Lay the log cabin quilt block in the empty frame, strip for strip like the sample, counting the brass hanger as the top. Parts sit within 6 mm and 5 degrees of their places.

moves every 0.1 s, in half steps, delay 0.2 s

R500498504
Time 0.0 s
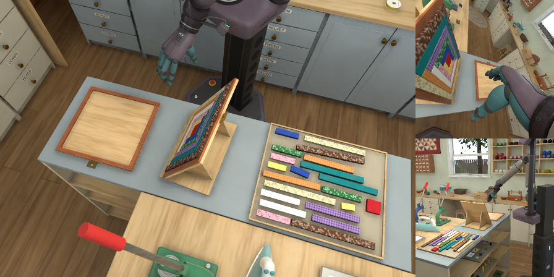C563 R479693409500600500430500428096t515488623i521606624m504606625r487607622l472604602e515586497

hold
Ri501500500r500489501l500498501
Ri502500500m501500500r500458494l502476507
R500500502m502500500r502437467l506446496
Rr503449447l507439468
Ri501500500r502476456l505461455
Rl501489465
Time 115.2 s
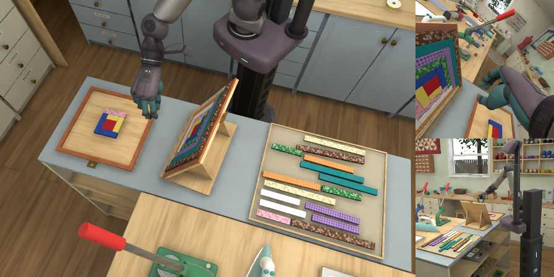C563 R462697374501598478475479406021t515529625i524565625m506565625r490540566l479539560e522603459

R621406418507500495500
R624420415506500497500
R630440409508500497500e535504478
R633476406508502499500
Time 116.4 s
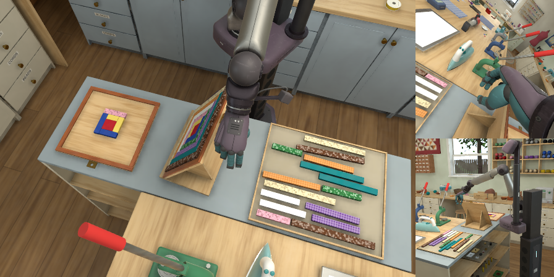C563 R521691331504600492473494404021t515529625i524565625m506565625r490540566l479539560e543608443

R587636441506502503500
R585636443506502503500
R582632444504502502500
R576622448
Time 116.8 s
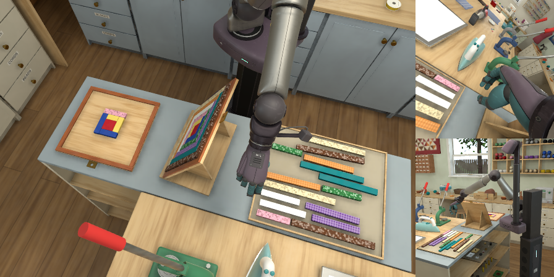C563 R535713321501600497472497404021t515529625i524565625m506565625r490540566l479539560e554620426

R567606455502500502500
R554586466502500500500
R541564474
R528542485
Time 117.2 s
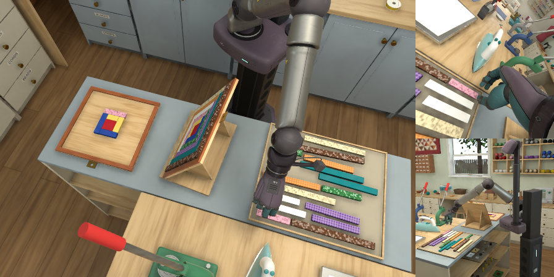C563 R548734311500600499471499404021t515529625i524565625m506565625r490540566l479539560e564636414

hold
R506506499
hold
hold
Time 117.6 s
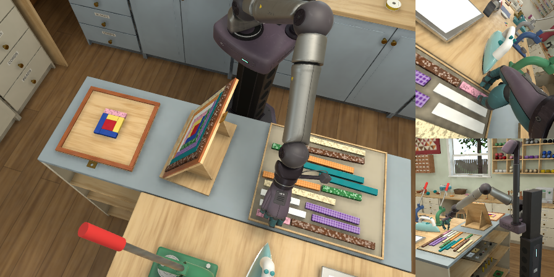C563 R554743308500600500471500404021t515529625i524565625m506565625r490540566l479539560e567644410

R500498502
hold
R500506502
R498520504
R498530504
R498532504
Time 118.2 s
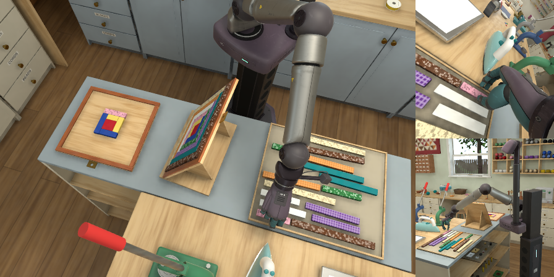C563 R554744307500600500471500404021t515529625i524565625m506565625r490540566l479539560e568645410

R499524506t500497500i500503500m500503500
R501514508
R503504512
R504500515
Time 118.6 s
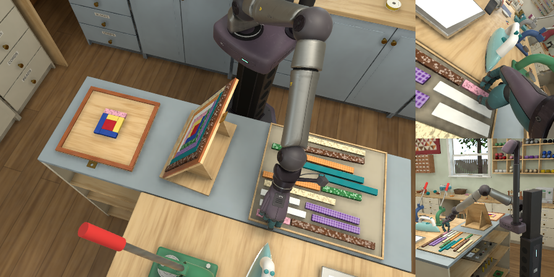C563 R553749308500600500471500404022t515528625i524565625m506566625r490540566l479539560e568647408

R505498513
hold
R500498504
R498498500
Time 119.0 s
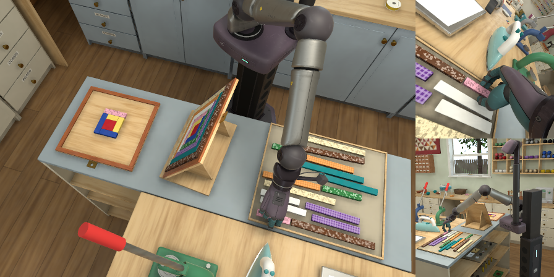C563 R554749309500600500471500404026t515526625i524568625m506568625r490540566l479539560e568647409

R496500498
R498506498
R498506500
hold
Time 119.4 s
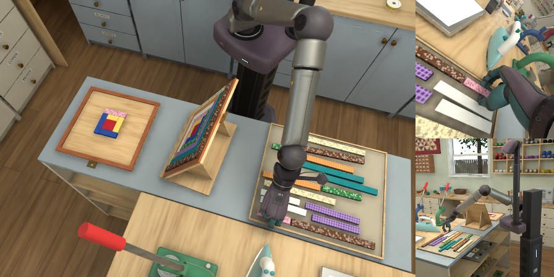C563 R554750309500600500471500404027t515526625i524568625m506568625r490540566l479539560e568647409

hold
Rt500506500i500495500m500495500
hold
Rt500506500i500495500m500495500
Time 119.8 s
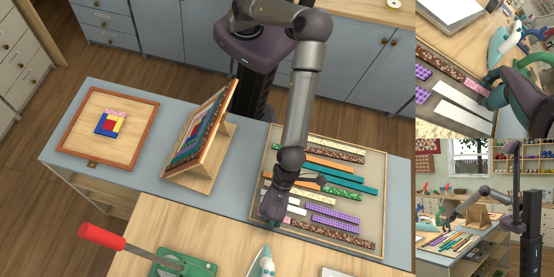C563 R554751309500600500471500404026t515526625i524568625m506568625r490540566l479539560e568648408

Rt500501500i500499500m500499500
Rt500505498i500498499m500498499r500500499l500500499
Rt501510497i499496499m500496498r500500497l501500498
Rt501512496i499495498m500495498l501500497
Rr500500497
Rt501511497i499494498m499495498r500500497l501500497
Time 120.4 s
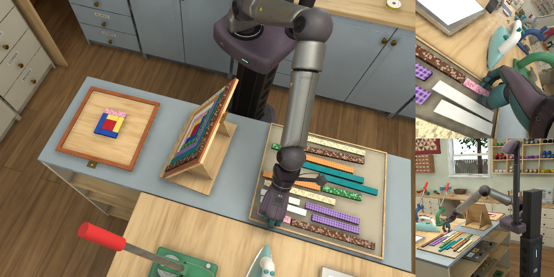C563 R554751309500600500471500404018t515531624i524564625m507564625r490540564l479539558e568648408

Rr500500497
Rr500500497l500501498
Rr500500497l500500498
hold
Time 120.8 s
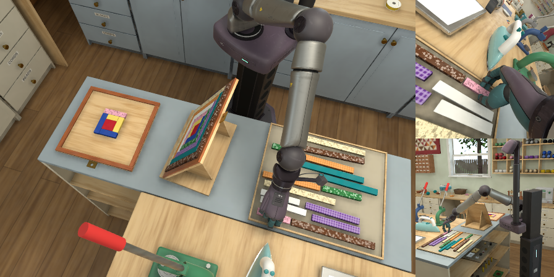C563 R554751309500600500471500404017t515532624i523564625m506564625r490540561l479539555e568648408

Rr500501497l500501498
hold
R500496504
hold
Rr499501499l500501499
hold
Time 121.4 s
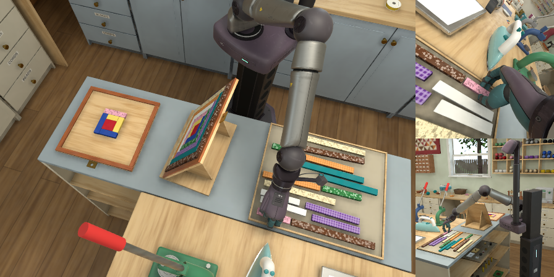C563 R554751309500600500471500404017t515532624i523564625m506564625r490541557l479541552e568648408

hold
R500490504t500510497i500494499r500502499
R500482504
R500462504e507486511
R500448502
